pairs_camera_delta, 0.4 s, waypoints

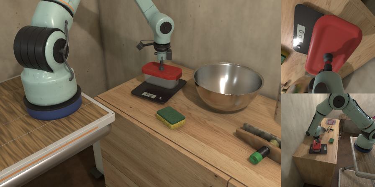R 90 -100 1202, 3 85 52, -2 -52 85, 0. Camera 629, -3 -86 -52

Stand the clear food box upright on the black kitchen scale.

position x=+0 y=+5 z=+3
